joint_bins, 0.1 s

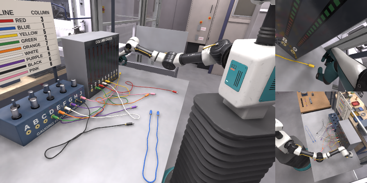R joints 43 53 57 33 -70 -4, 484 -715 81, -9 -12 -99, 90 -44 -3, 10, tips 17 29 106, 17 65 108, 6 43 74, -10 40 66, -22 39 60. Torso joints 309. Base. Camera 589 493 515, -19 -86 -48, -98 17 8

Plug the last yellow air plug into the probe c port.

128 128 125 133 133 111 28 128 128 128 128 128 128 128 128 128 128 128 128 128 128 128 128 128 128 128
